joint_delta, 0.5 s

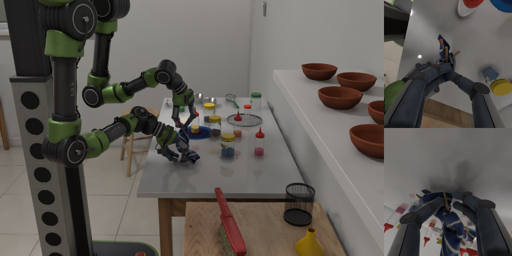R joints -63 -17 110 -55 -63 -83, 349 76 36, 36 34 -87, -92 27 -28, 16, tips 0 -17 145, 12 16 147, -12 16 146. L joints -18 -20 138 -22 -85 -138, 362 158 132, 1 -11 -99, 89 45 -4, 0, tips 0 4 142, 12 -3 144, -12 -6 145. Torso joints 618. Base. Camera 507 -1347 728, -7 93 -37, 100 7 -1

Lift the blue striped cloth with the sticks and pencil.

R501523492510479442496t500503499i500497499m500498499 Lt500495498i500503499m500507497 B500500500
